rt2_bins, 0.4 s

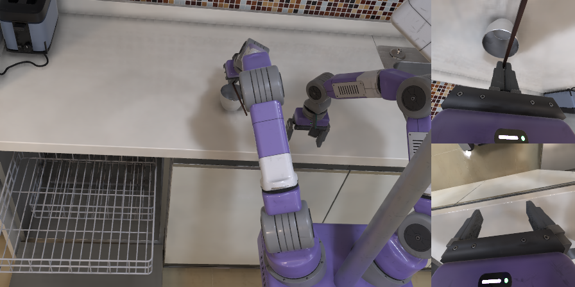R 428 35 945, 0 0 -100, 0 100 0, 94. L 646 247 991, 49 11 -87, -23 97 0, 6. Camera -570 483 2052, 66 -12 -75, -4 -99 12

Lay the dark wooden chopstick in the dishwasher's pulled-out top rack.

0 128 128 128 128 128 128 0 127 131 132 128 128 128 238
